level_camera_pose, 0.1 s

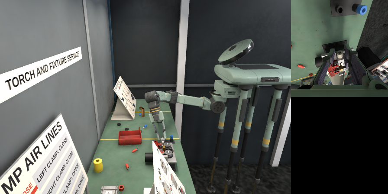R 91 633 1005, 23 88 -42, 96 -27 -2, 26. Base. Camera 730, 0 35 94, 100 1 0
R523658501523588458596473498026 B500500500

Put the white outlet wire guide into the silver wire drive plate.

R523652501523588458596473498052
